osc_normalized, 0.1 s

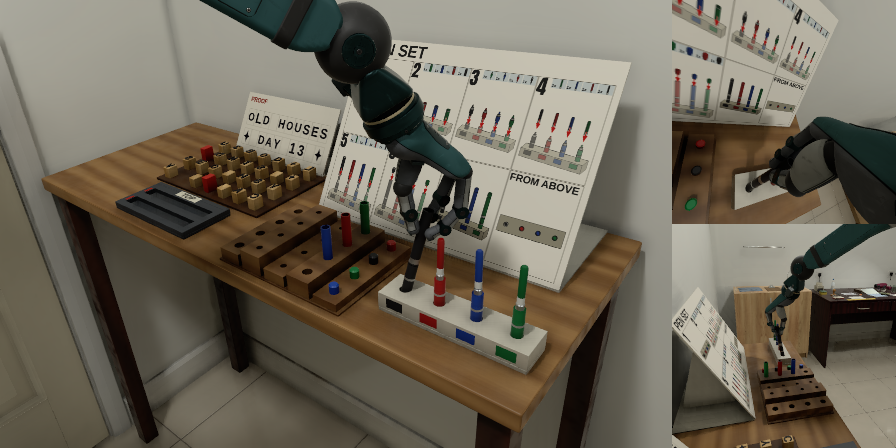R 678 -209 919, -15 9 -98, 91 -38 -17, 1, tips 15 37 123, 25 51 125, 5 56 125. Camera 322 -692 1257, 39 78 -48, 88 -48 -7

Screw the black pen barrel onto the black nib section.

[-0.021, -0.014, 0.000, 0.026, -0.044, -0.101, 1.00, 0.000, 0.000, 0.000, 0.000, 0.000, 0.000, 0.000, 0.000, 0.000]
